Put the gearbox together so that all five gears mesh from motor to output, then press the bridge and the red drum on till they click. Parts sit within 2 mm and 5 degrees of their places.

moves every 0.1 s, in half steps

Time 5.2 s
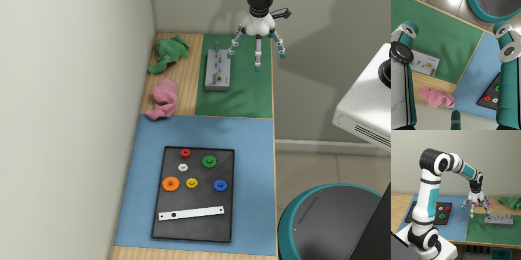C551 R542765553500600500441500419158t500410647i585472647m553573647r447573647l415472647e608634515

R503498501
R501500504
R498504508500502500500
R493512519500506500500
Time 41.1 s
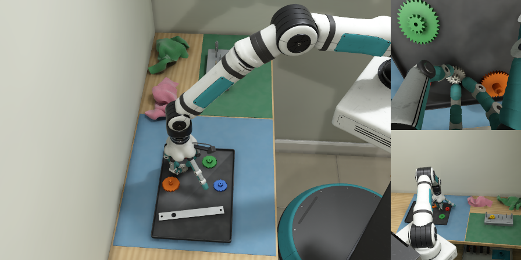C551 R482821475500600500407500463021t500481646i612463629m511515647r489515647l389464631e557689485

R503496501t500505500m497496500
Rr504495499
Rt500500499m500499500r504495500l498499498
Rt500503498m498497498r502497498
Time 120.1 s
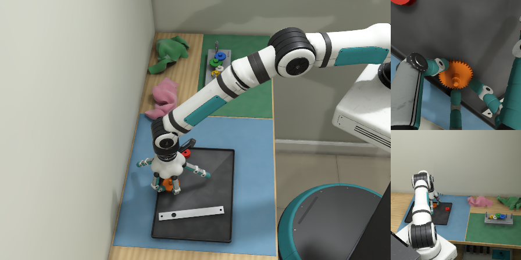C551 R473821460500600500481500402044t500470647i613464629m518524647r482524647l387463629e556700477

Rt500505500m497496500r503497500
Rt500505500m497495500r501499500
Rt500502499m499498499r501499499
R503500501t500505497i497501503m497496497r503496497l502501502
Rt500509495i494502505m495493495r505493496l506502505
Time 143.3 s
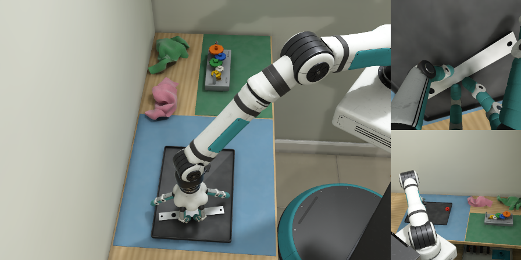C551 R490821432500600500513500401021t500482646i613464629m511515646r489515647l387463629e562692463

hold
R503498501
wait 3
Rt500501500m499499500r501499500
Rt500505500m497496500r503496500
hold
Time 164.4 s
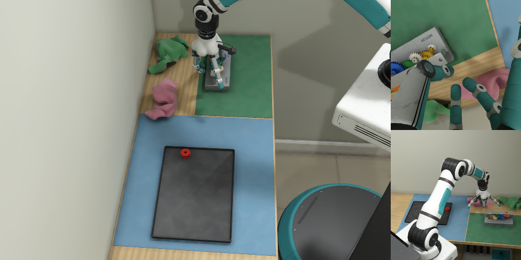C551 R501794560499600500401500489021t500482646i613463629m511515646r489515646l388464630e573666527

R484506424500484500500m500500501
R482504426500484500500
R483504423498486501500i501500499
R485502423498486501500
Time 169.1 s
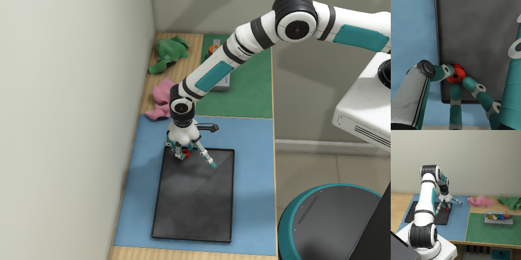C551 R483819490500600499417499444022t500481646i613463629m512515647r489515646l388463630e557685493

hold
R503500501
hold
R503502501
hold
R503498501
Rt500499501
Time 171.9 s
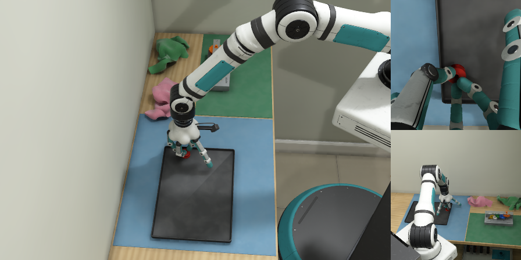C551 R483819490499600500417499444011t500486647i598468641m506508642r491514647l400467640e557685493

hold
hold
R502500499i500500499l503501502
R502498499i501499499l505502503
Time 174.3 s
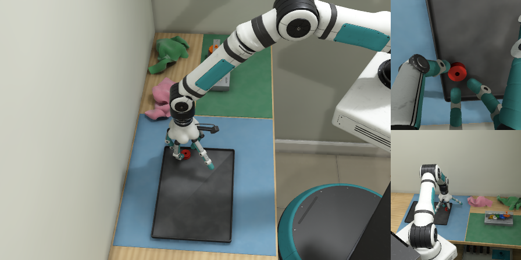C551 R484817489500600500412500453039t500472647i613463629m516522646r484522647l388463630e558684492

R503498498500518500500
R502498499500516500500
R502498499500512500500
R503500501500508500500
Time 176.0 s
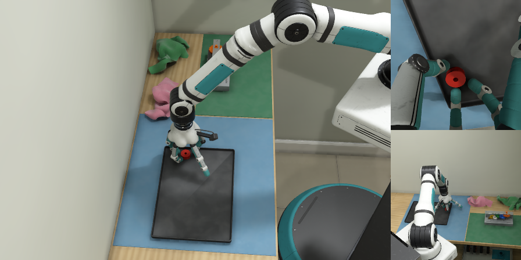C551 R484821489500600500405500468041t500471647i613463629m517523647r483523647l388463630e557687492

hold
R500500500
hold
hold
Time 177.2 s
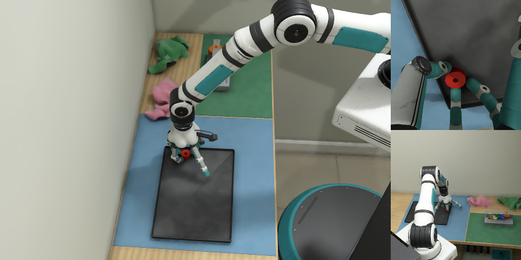C551 R484822489500600500405500468032t500476647i613463629m514520647r486519647l388463630e557687492

Rt500505500m497496500r504495499
Rt500501500m497496500r501499499
Rt500502499m499499499r502497498
Rt500505497i498501501m498497497r503495497l501500501
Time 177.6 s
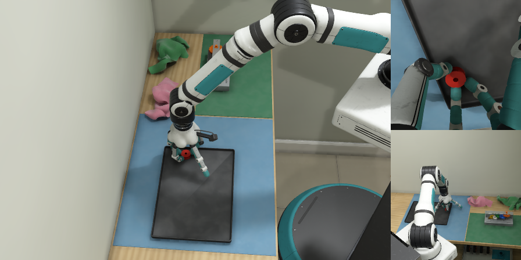C551 R484821489500600500405500468028t500477647i613463629m513517647r488517647l388463630e557687492

Rt500510495i494502505m496495496r505492496l506502505
Rt500508496i494502505r505493497
Ri494502505m497495498l506502505
Ri494502505l506502505
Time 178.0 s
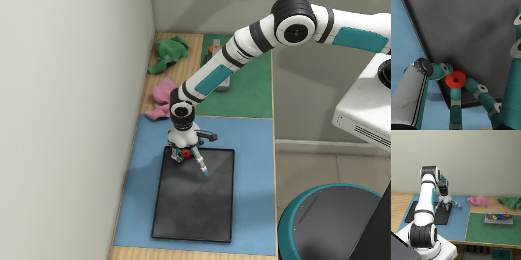C551 R484822489500600500405500468026t500478646i607465634m512517646r488516647l393465634e557687492

Ri494502505l506502505
Ri494502504l506502504
Ri494502504l506502504
Ri493502504l506502504
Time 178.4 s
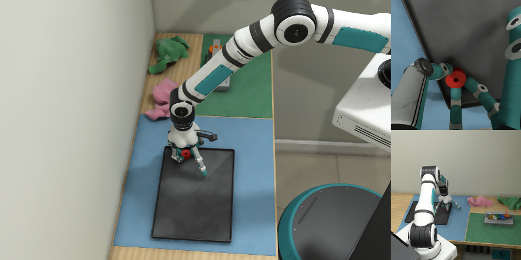C551 R484822489500600500405500468026t500478646i600468639m513517646r488516647l400467639e557687492

Ri493502504l507502504
Ri493502504
Ri493502503
Rl504502502
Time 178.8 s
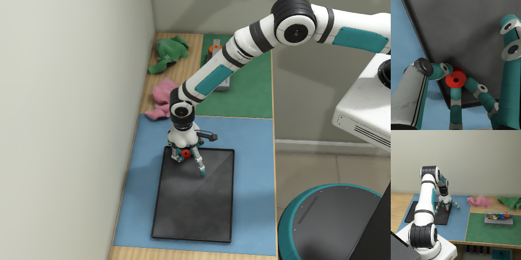C551 R484821489500600500405500468026t500478646i592470644m513517646r488516647l407469643e557687492

hold
R503496501
hold
R503494501
R502494499
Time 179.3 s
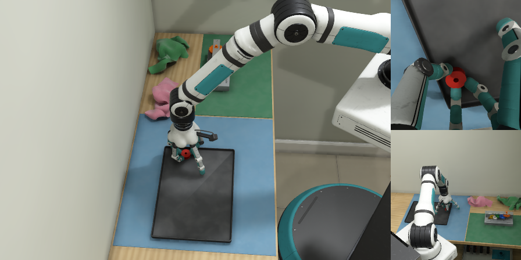C551 R484821489500600500405500468026t500478646i589471645m513517646r488516647l409471645e557687492

R502492499
R503492501
R503490501
R503490501
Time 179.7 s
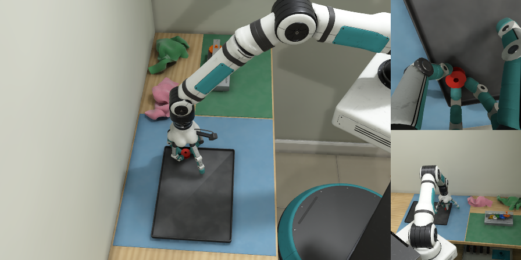C551 R483820488500600500405500468026t500478646i589471645m513517646r488516647l410471645e557686492

R504488502
R506488501
hold
R503494501
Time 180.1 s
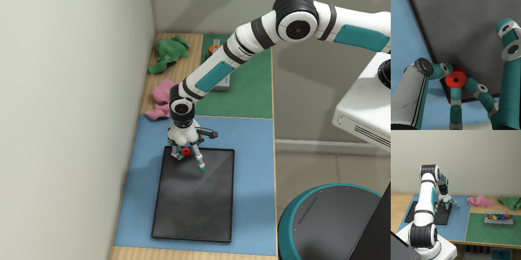C551 R484818488500600500405500468026t500478646i589471645m513517646r488516647l410471645e558685492

hold
hold
hold
R503492501
R503484501
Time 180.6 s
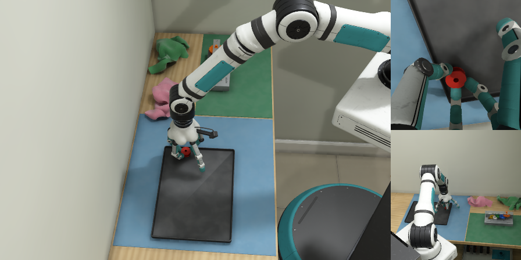C551 R484818489500600500405500468026t500478646i589471645m513517646r488516647l410471645e558684492

R503472501
R503460501
R504444499
R504432499
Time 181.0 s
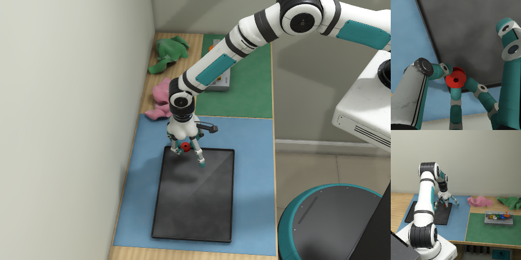C551 R484811489500600500405500468026t500478646i589471645m513517646r488516647l410471645e560678492

R503426505500502500500
R505430516500506500500
R509440532500508500500
R515452548500506500500
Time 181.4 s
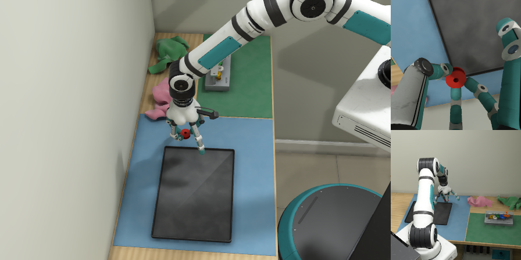C551 R485795492500600500404500471026t500478646i589471645m513517646r488516647l410471645e565669494

R515466559500506500500
R515478567500508500500
R516488571502508499500
R517494570502506499500
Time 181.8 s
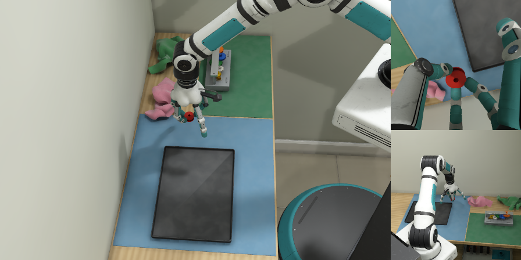C551 R488790506500600500403500476026t500478646i589471645m513517646r488516647l410471645e568664501

R519496569500506500500
R519496569500506500500
R520498566500506500500
R519498564500508500500
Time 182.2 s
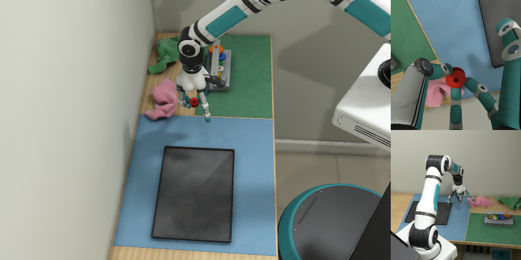C551 R491790519500600500402500480026t500478646i589471645m513517646r488516647l410471645e570663508

R518496567501508502500
R517494570503506501500
R517494570502506499500
R517494570500508500500
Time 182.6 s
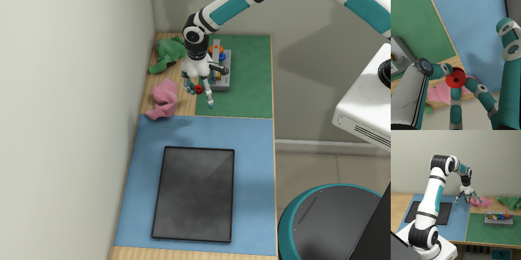C551 R494790534500600500401500485026t500478646i589471645m513517646r488516647l410471645e571662515

R517494570500508500500
R516494568500506500500
R516496568501506502500
R517496570501508502500
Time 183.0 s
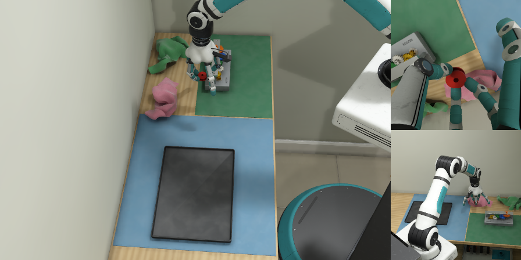C551 R497789549500600500400500490026t500478646i589471645m513517646r488516647l410471645e573663522

R519496569500508500500
R518496567500506500500
R518496567502506499500
R518496567502506499500
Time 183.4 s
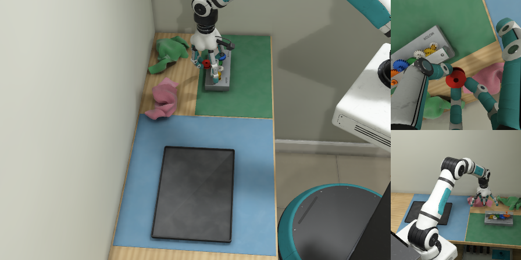C551 R501789563500600500400500496026t500478646i589471645m513517646r488516647l410471645e575665529

R517496570501508502500
R517496570501508502500
R517496570500506500500
R516496568500506500500
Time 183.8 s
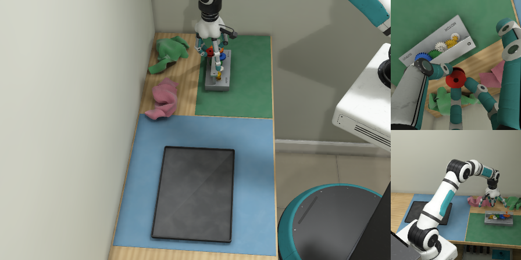C551 R505788580500600500400500501026t500478646i589471645m513517646r488516647l410471645e577668536

R516496568500506500500t500507497i500500501m496496497l502500501
R517496570500506500500
R517496570
R519502564
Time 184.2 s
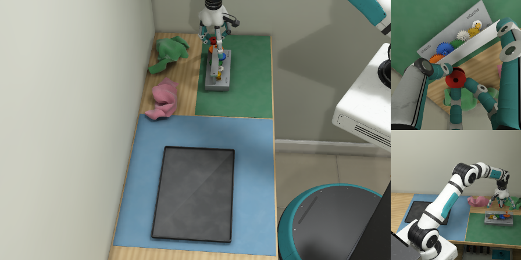C551 R507788594500600500400500505026t500478646i589471645m512517646r488516647l411471645e578673543

R516510549
R512518533
R505518516
R503512505
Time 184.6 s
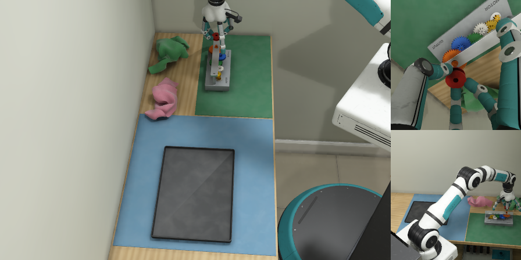C551 R510791603500600500400500505026t500478646i589471645m512517646r488516647l411471646e579678547

R503504501
hold
hold
hold
R502500499
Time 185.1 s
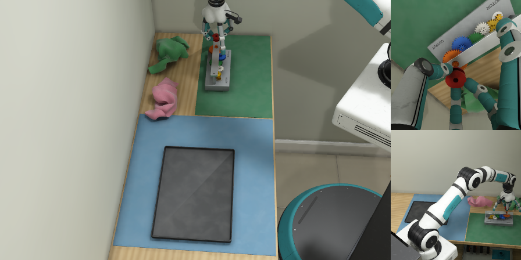C551 R510792603500600500400500505026t500478646i589471645m512517646r488516647l411471646e579678547

R502502499
R503506501m498496499
R504512502
R504518502
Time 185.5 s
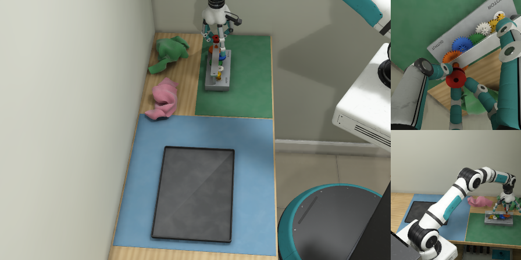C551 R510795604500600500400500505026t500478646i589471645m513517647r489516647l411471646e578679548

R503520501
R502516499m496495497
R502514499
R503508501
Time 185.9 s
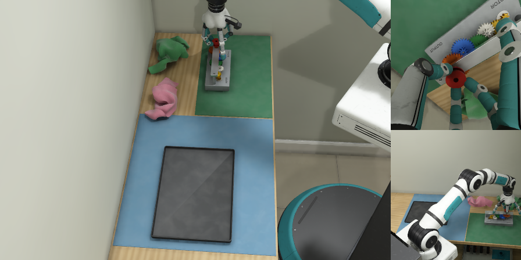C551 R510799604500600500400500505026t500478646i589471645m513517646r489516647l411471646e578682548

R503504501
R503500501
R502500499500502500500
hold
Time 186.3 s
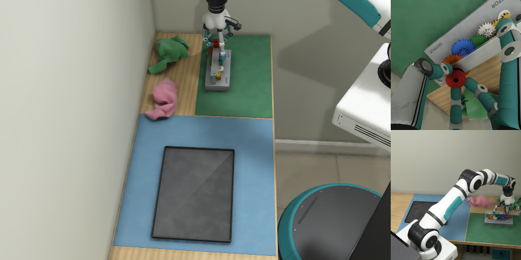C551 R510799604500600500400500506026t500478646i589471645m513517646r488516647l411471646e577682548

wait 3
R504498499
R504500499
hold
R503500501
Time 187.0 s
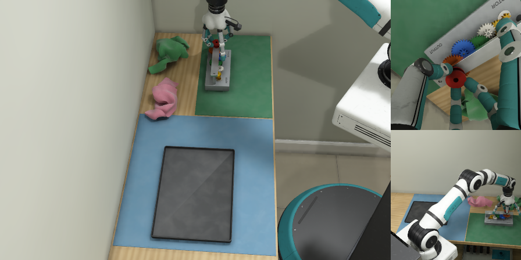C551 R510799604500600500400500506026t500478646i589471645m513517646r488516647l411471646e577682548

R502500499
hold
R503500501
hold
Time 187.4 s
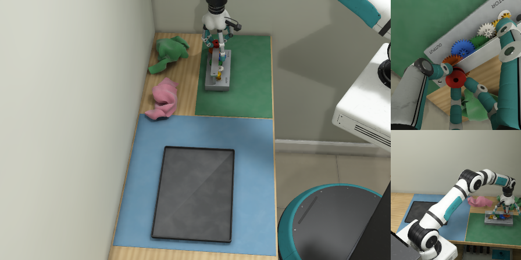C551 R510800604500600500400500506026t500478646i589471645m513517646r488516647l411471646e577683549

R504500499
hold
R502500499
hold
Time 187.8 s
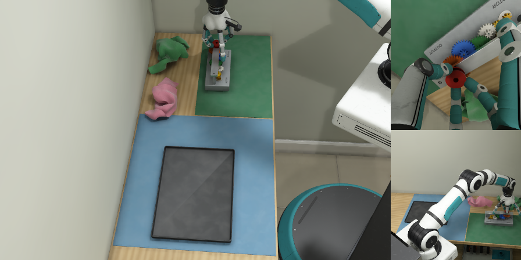C551 R510800604500600500400500506026t500478647i589471645m512517646r488516647l411471646e577683549

R502502499
hold
R503500501
R503500501
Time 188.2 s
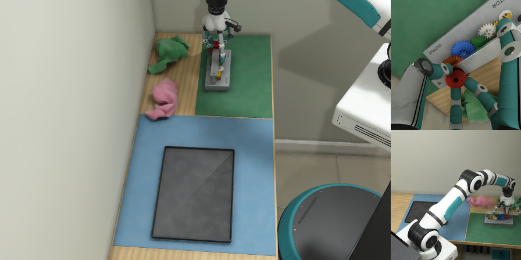C551 R510801604500600500400500506026t500478647i589471645m512517646r488516647l411471646e577683549

hold
hold
R503500501
hold
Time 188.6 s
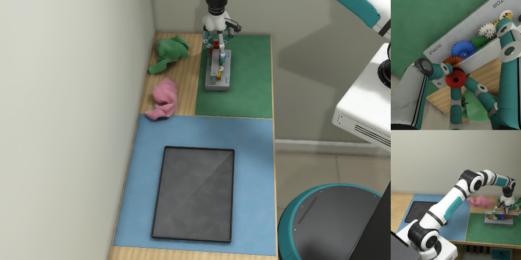C551 R510801604500600500400500506026t500478647i589471645m512517646r488516647l411471646e577684549

R503500501
R502500499
R502502499
hold
